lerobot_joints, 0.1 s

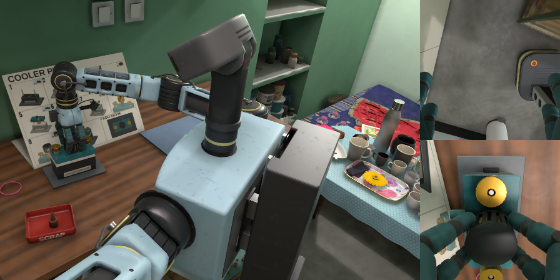R joints 81 23 -73 64 -104 98 65, 588 -155 111, 0 -1 -100, -89 45 -1, 31, tips 19 -22 131, 19 25 131, -19 24 130, -19 -23 131. L joints 31 119 -27 112 -64 87 -83, 337 472 221, 0 0 -100, 0 -100 0, 112, tips 19 66 131, 19 -66 131, -19 -66 131, -19 66 131. Torso joints 640. Base. Camera -160 576 811, 32 -78 -55, -89 -44 11
{"right_j1.pos": 80.8, "right_j2.pos": 23.3, "right_j3.pos": -72.6, "right_j4.pos": 63.7, "right_j5.pos": -104.2, "right_j6.pos": 98.3, "right_j7.pos": 64.9, "right_grip.pos": 28, "right_thumb_x.pos": 19.1, "right_thumb_y.pos": -21.7, "right_thumb_z.pos": 130.9, "right_index_x.pos": 18.6, "right_index_y.pos": 25.2, "right_index_z.pos": 130.8, "right_middle_x.pos": -18.6, "right_middle_y.pos": 24.4, "right_middle_z.pos": 130.4, "right_ring_x.pos": -18.6, "right_ring_y.pos": -23.0, "right_ring_z.pos": 130.5, "left_j1.pos": 30.6, "left_j2.pos": 119.1, "left_j3.pos": -27.1, "left_j4.pos": 111.8, "left_j5.pos": -64.4, "left_j6.pos": 86.9, "left_j7.pos": -83.3, "left_grip.pos": 100, "left_thumb_x.pos": 18.6, "left_thumb_y.pos": 66.1, "left_thumb_z.pos": 131.0, "left_index_x.pos": 18.6, "left_index_y.pos": -66.1, "left_index_z.pos": 131.0, "left_middle_x.pos": -18.6, "left_middle_y.pos": -66.1, "left_middle_z.pos": 131.0, "left_ring_x.pos": -18.6, "left_ring_y.pos": 66.1, "left_ring_z.pos": 131.0, "t1.pos": 640.2, "forward.pos": 0.0, "left.pos": 0.0, "turn_left.pos": 0.0}

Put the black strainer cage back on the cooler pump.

{"right_j1.pos": 80.9, "right_j2.pos": 23.3, "right_j3.pos": -72.6, "right_j4.pos": 63.9, "right_j5.pos": -104.1, "right_j6.pos": 98.4, "right_j7.pos": 64.9, "right_grip.pos": 39, "right_thumb_x.pos": 19.1, "right_thumb_y.pos": -33.8, "right_thumb_z.pos": 130.9, "right_index_x.pos": 18.6, "right_index_y.pos": 35.7, "right_index_z.pos": 130.7, "right_middle_x.pos": -18.6, "right_middle_y.pos": 34.9, "right_middle_z.pos": 130.4, "right_ring_x.pos": -18.6, "right_ring_y.pos": -34.5, "right_ring_z.pos": 130.5, "left_j1.pos": 30.6, "left_j2.pos": 119.1, "left_j3.pos": -27.2, "left_j4.pos": 111.8, "left_j5.pos": -64.4, "left_j6.pos": 86.9, "left_j7.pos": -83.3, "left_grip.pos": 100, "left_thumb_x.pos": 18.6, "left_thumb_y.pos": 66.1, "left_thumb_z.pos": 131.0, "left_index_x.pos": 18.6, "left_index_y.pos": -66.2, "left_index_z.pos": 131.0, "left_middle_x.pos": -18.6, "left_middle_y.pos": -66.2, "left_middle_z.pos": 131.0, "left_ring_x.pos": -18.6, "left_ring_y.pos": 66.2, "left_ring_z.pos": 131.0, "t1.pos": 640.3, "forward.pos": 0.1, "left.pos": 0.0, "turn_left.pos": 0.0}
